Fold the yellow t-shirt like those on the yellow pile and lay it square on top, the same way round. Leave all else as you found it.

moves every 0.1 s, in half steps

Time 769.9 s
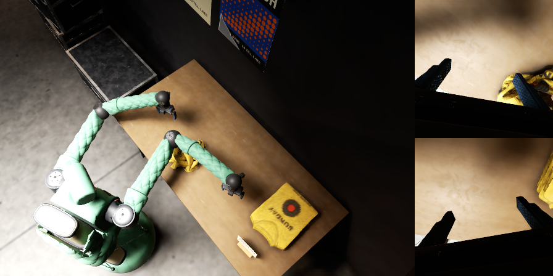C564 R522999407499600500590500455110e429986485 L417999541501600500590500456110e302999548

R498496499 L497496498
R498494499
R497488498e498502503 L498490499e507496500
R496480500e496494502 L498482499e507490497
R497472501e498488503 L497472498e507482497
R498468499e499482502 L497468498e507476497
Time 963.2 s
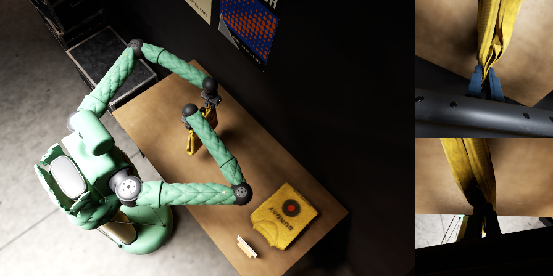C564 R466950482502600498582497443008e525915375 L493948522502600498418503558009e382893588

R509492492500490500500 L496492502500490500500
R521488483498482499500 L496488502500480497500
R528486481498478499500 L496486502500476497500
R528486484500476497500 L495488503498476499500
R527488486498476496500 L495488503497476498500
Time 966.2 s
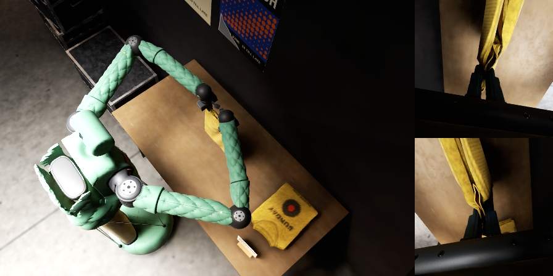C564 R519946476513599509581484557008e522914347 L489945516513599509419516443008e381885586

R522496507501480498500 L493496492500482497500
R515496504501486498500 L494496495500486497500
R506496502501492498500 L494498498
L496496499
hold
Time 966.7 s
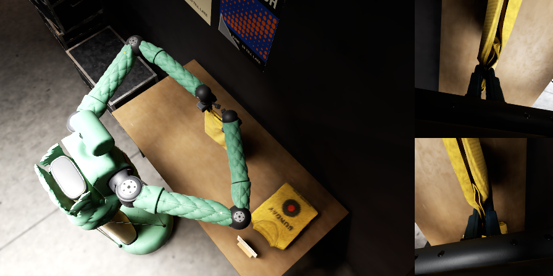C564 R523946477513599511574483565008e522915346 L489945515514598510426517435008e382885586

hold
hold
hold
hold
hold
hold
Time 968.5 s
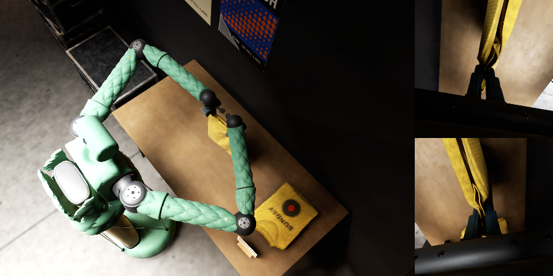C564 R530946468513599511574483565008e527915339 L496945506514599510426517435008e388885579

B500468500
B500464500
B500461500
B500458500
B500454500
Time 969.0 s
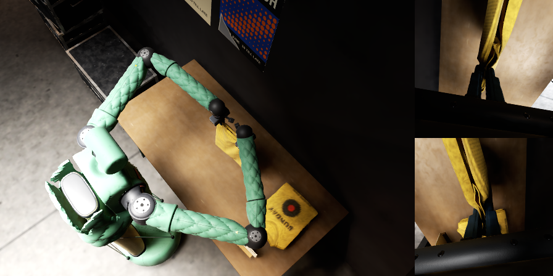C564 R543946452513599511574483565008e539915324 L508945491514599510426517435008e400885563

B500452500
B500449500
B500448500
B500446500
B500444500
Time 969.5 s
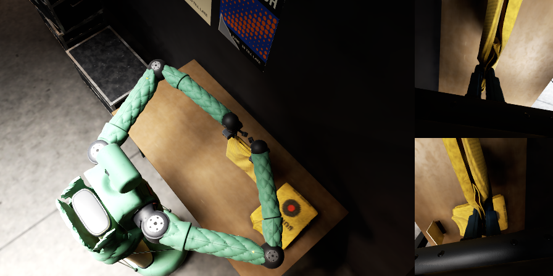C564 R560946431513599511574483565008e557915303 L526945469514599510426517435008e417885542

B500445500
B500444500
B500442500
B500444500
B500445499
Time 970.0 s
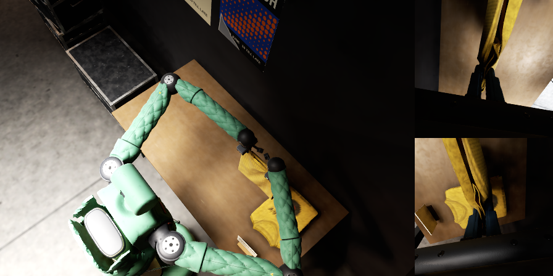C564 R579946407513599511574483565008e575915280 L545945445514599510426517435008e435885519

B500444500
B500447500
B500448500
B500450500
B500452500
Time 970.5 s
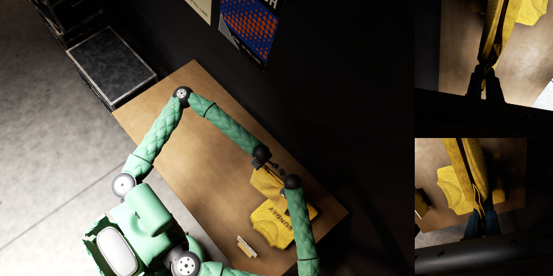C564 R596946386513599511574483565008e593915258 L562945424514599510426517435008e452885498

B500455500
B500459500
B500462500
B500465500
B500469500
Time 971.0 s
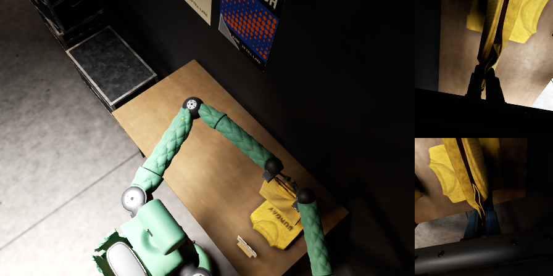C564 R609946370513599511574483565008e606915241 L574945408514599510426517435008e466885481

B500474500
B500477500
B500482500
B500487500
B500491500
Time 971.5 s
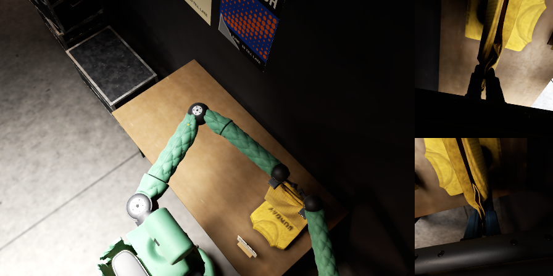C564 R615946362513599511574483565008e613915233 L581945400514599510426517435008e473885472

B500495500
hold
hold
hold
hold
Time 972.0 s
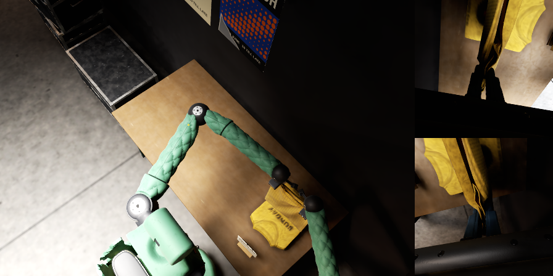C564 R615946362513599511574483565008e614915231 L581945400514599510426517435008e474885471

R506498505 L508498503
R516500512 L517500511
R528502522501500498500 L529502521501500498500
R537504527 L538502530
R539504528 L541502532
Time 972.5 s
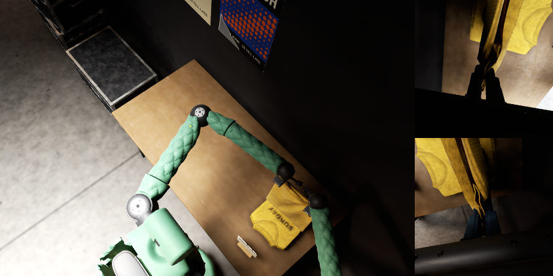C564 R622947366513598512574482565008e615916235 L587946404514598511426518436008e476886470

R539504528500500497500 L541500532502498497500e528510484
R539504528501500496500 L539502531e524508486
R540504530502500497500 L538502530
R540506530502500497500 L538504530501500498500
R539510531 L539504531
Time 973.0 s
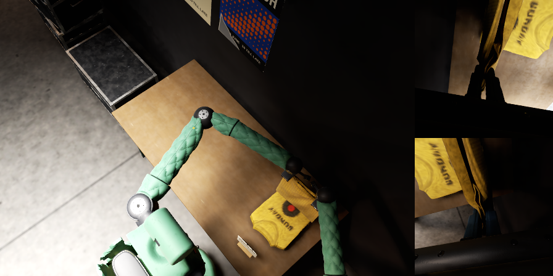C564 R634950374515598513574480565008e616917242 L600948413515598512426519436008e480887467

R539512531502500497500e505508542 L539506534502500497500
R538514530e504506539 L537508534
R536514529 L534508532502498497500
R536516529502500497500 L535512530502498497500
R535512533 L535510530
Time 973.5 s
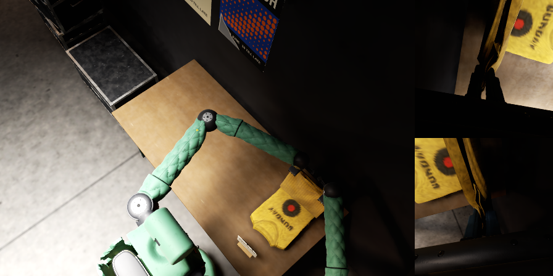C564 R645955383516598514574478564008e617918249 L611951421516598514427521436008e485891465

R534516532501500496500 L534514532502500497500e531520481
R532518533 L534516532e532522479
R532516533502500497500 L532514531502500497500e533520478
R527512527 L526512526
R519506518 L518504519
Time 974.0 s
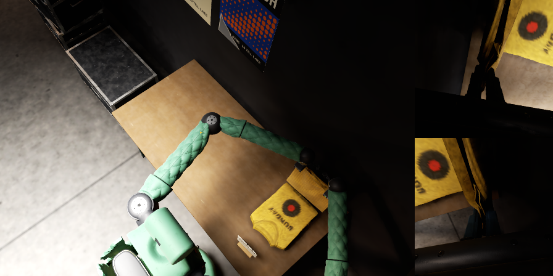C564 R654960391518597515573477564008e617920258 L620956429518597515427523436008e489893462

R508500509 L505500509
R500496503
hold
hold
hold
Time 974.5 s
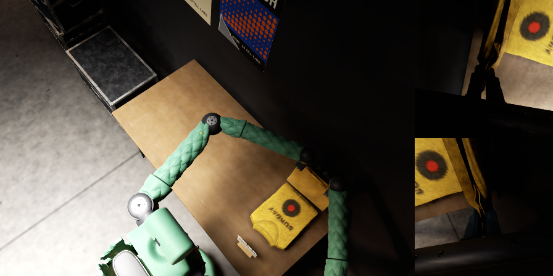C564 R655961391518597515573476564008e617921259 L620956430518597515427524436008e490894462

hold
hold
hold
hold
hold
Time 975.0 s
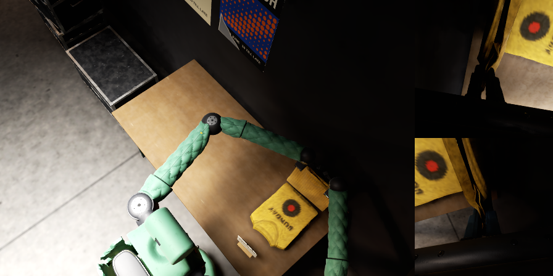C564 R655961391518597515573476564008e617921259 L621956430518597515427523436008e490894462

hold
hold
hold
hold
hold
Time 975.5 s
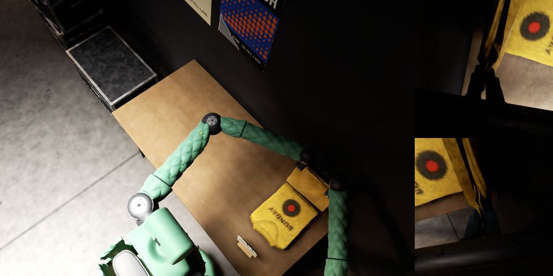C564 R655961391518597515573476564008e617921259 L621956430518597515427523436008e490894462

hold
hold
R501500506 L503498505
R508506512 L510502513
R519512521497500500500 L519508521499500502500
